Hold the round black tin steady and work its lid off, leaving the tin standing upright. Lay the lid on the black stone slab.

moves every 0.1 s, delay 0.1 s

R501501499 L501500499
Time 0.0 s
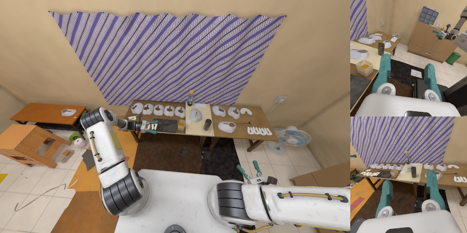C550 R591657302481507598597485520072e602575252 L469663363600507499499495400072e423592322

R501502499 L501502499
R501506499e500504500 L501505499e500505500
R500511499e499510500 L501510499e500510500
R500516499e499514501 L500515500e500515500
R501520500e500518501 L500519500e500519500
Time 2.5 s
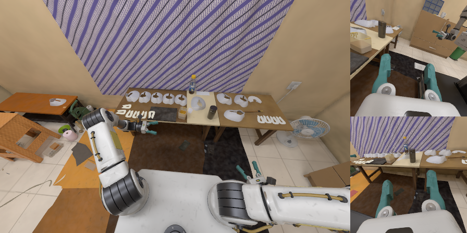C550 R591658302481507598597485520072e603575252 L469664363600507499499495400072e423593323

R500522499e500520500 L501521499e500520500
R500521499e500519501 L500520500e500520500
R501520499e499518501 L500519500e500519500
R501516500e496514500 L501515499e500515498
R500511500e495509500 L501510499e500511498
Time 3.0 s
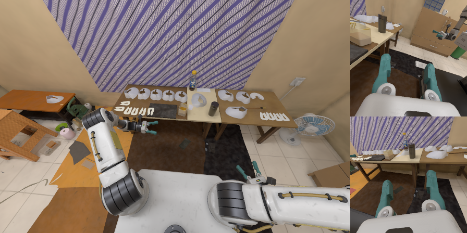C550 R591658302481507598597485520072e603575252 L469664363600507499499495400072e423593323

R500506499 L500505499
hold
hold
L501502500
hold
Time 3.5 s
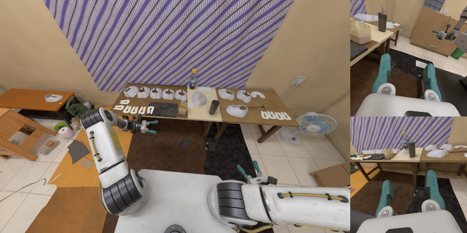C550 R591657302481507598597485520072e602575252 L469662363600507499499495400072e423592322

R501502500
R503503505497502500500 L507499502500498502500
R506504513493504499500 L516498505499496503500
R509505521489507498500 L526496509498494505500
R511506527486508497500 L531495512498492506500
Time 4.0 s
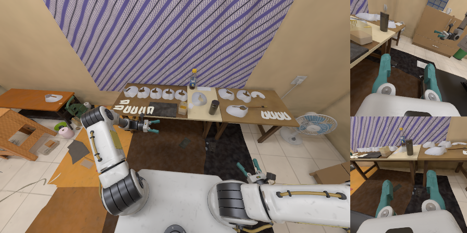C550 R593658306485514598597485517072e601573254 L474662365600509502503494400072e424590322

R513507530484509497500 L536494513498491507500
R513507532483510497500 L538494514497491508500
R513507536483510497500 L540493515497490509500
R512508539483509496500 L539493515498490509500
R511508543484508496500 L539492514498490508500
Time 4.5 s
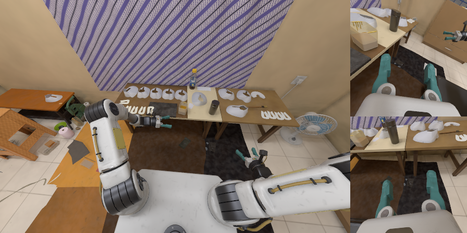C550 R599661324501542591598483506072e592563265 L494658372596523518520491403072e433581322

R509507548485506497500 L539492514497490508500
R505507552489503499500e495502519 L539493514497490508500
R501506553494500500500e509512511 L539493514498489508500
R496506554499496502500e522522506 L540492515498489508500
R492505553503492504500e531532501 L539492515498490509500
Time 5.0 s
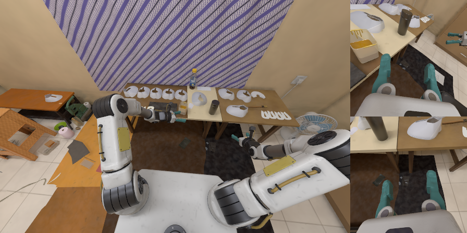C550 R602664351507558581598481505072e589563276 L515654380587538533539490408072e445574321

R489504550507489506500e539544493 L539493514497490509500
R487503547510487508500e544560485 L539493514497490508500
R490502536510490507500e536559483 L532493512498491506500
R495501521508494504500e522545486 L521495507499494505500
R495500513506495503500e514535489 L514496505500496504500
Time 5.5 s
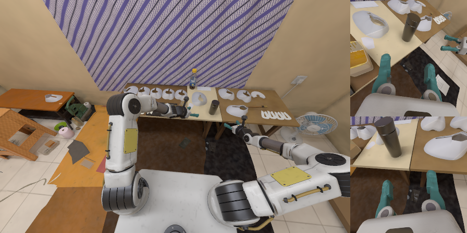C550 R596666375486547587597490521072e607587273 L533651387575550543554492416072e457571321

R496501511505496503500e511533490 L513498505500496503500
R493505512504496503500e513557482 L513498505500496502500e508501500
R493503512505496503500e508590469 L513498504499496503500e509502501
R497498515507495504500e493607473 L518497507499495504500
R496497520510493506500e478598492 L526495509498494505500
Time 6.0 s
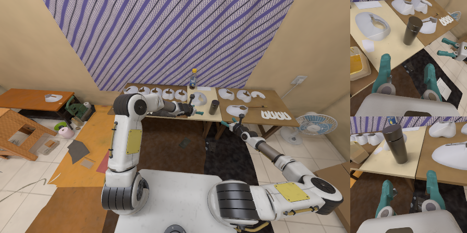C550 R593667382477539589596493528072e614615264 L540649390569555547560494420072e462572321

R491499523512490507500 L530495510498493506500
R488500524512490508500 L530494510498492506500
R488502523512490508500 L530494510499492506500
R489502520510491507500 L526495510499493505500
R491502517509493507500 L523495508499494505500
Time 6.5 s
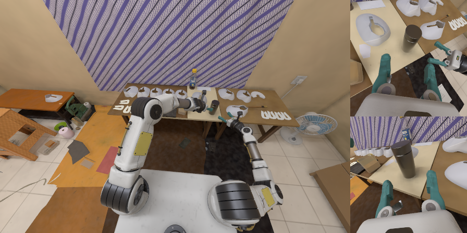C550 R588667394457518589590498544072e600653269 L555647396556563553570498429072e475576321

R493501513507495505500 L517496506499495504500
R495501509505497503500 L513497504499497503500
L507499502500498501500
R500500501501500501500
hold
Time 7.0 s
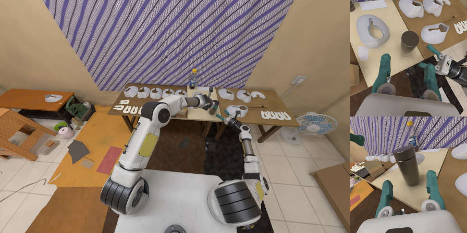C550 R585667399450507586587500550072e593657278 L562645398550567555574500433072e482581322

hold
R495504508
R489507517
R486509524
R485509526 L500501499
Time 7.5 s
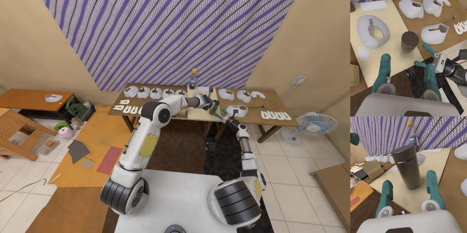C550 R582669404450506586586500550072e592657282 L562645398550567555575500433072e482581322

R485508525
R487507521
R491506516
R494505512
R497503507
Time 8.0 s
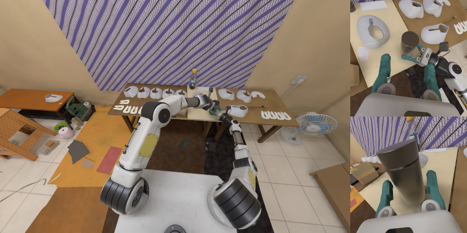C550 R576672416450506586586500551072e586654295 L562645398550567555575500433072e482581321

hold
R500500500
R500500499500500500460
R500500499500500500460
R500500500500500500460
R500500500500500500460
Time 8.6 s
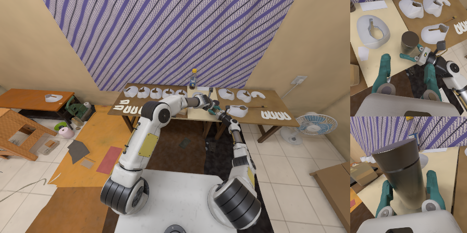C550 R575673417450507586586500550070e585653297 L562645398550567555575500433072e482581321

R500501499500500500490
R500501499500500500490
R500501499500500500490
hold
hold
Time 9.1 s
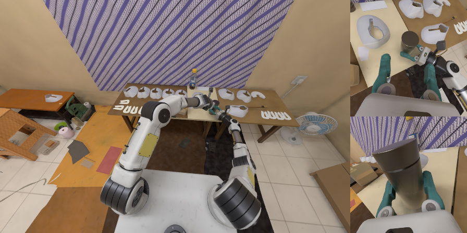C550 R575673417450507586587500550056e585653297 L562645398550567555575500433072e482581322

hold
hold
R496501494 L504505503
R492500489 L508511508
R489501485 L511515511
R488501484 L512517512
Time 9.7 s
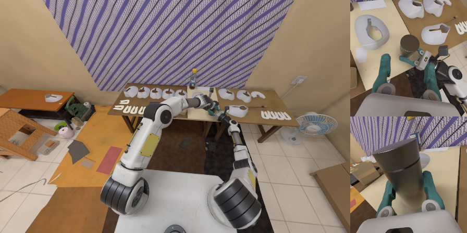C550 R573673414450507586587500550056e586655294 L564648401549567555575500433072e483585323

R489501485e508504484 L512517512
R491501488e509500488 L511516511
R495501493 L509513509
L508511508
L507509506
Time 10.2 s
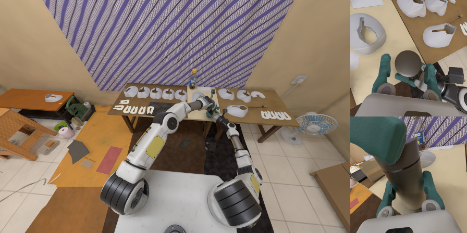C550 R568672408450507586587500550056e589657286 L570655407549567555575500433072e489600325

L505507504
L502504502
hold
L500501500
L500501500500500500460
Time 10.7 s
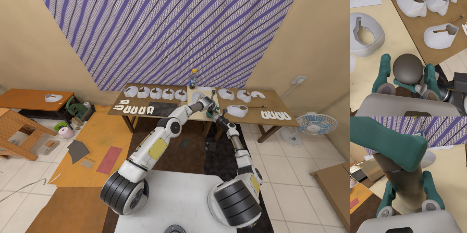C550 R568672408450507586586500550056e589657286 L572658408550567555575500433072e492608324

L500501499500500500460
L500500499500500500460
L500500499500500500460
L500500499500500500490
L500500499501500500490
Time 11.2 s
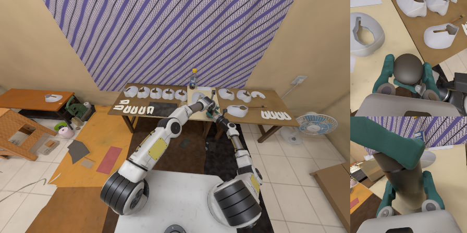C550 R568672408450507586586500550056e589657286 L572658408550567555575500433058e492608324

L500500499501500500490
hold
hold
hold
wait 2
L500499500500498500500
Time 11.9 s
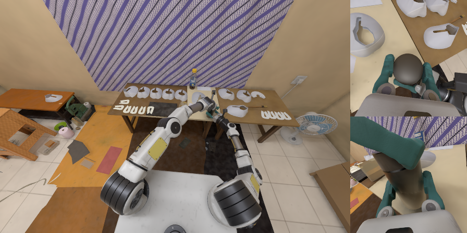C550 R568672408450507586586500550056e589657286 L572658408550567556575500433058e492608324

L499497500500495500500
L499495500500494500500
R500502500 L499493499500493500500
L500493499500494501500
L500492500500495501500
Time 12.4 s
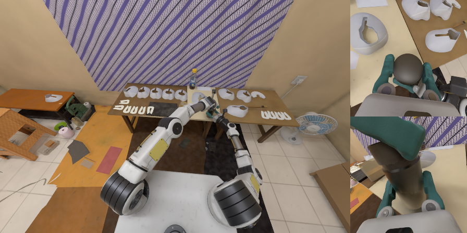C550 R568673408450507586586500550056e589657286 L571656409545567560580500440058e494606323

L500490499500496500500
L500488499
L500486499500499500500
L500488499
L500492499
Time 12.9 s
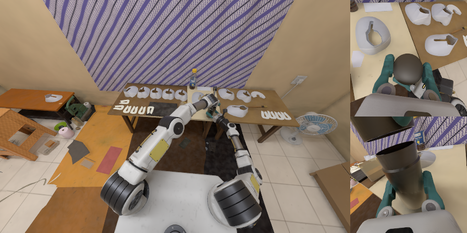C550 R568672409450507586587500550056e589657286 L571649409542567562583500444058e495603322

hold
hold
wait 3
L500502498
hold
L500501499
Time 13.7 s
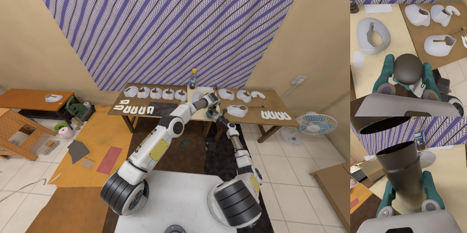C550 R568672409450507586587500550056e589657286 L571648408542567562583500444058e495602322

hold
hold
L487500501501499500500
R500502499500500500516 L472500504
L457500507500498500500
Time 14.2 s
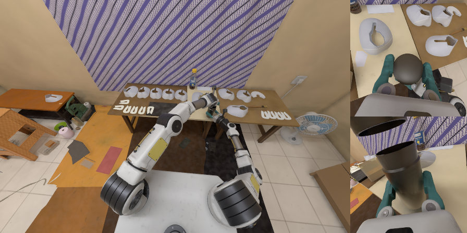C550 R568672409450507586587500550056e589657286 L568648409541566563583500445058e493599323

L450501507499497501500
L445501508499497501500
L444500508499497500500
L444500509500497500500
R501500499 L445501509500497501500
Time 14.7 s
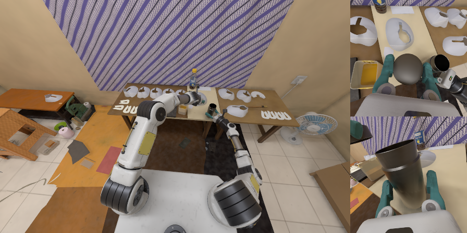C550 R568673408450507586587500550072e589657286 L540648414538567564586500449058e477583324

R505499492 L444501509500497501500
R509499484 L443501509499497500500
R514497476 L443501508499497500500
R517496470 L444501509500497500500
R519493467 L445503509500497500500
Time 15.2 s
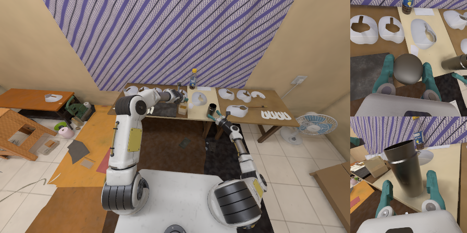C550 R573672401450507587587500550072e592658280 L510648418534567566589500454058e460577324

R518490469e509499470 L447510508500497500500
R516488472e508498474 L452521507500497500500
R513488476e507496478 L460533506500497500500
R510489482 L469540505500497500500
R508491487 L477542504501497500500
